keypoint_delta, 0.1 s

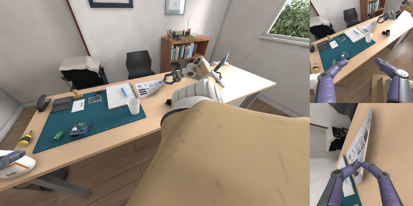R 86 437 751, -63 62 46, 59 77 -23, 0, tips 0 -8 146, 0 7 147. L -305 202 83, 16 57 80, 98 2 -20, 67, tips 0 42 146, 0 -42 146. Camera 531, 0 67 74, 100 0 0

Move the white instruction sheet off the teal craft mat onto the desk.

R513522495500498501499498501t500515493i500479490 L500500500505501499496501501t500500500i500500500
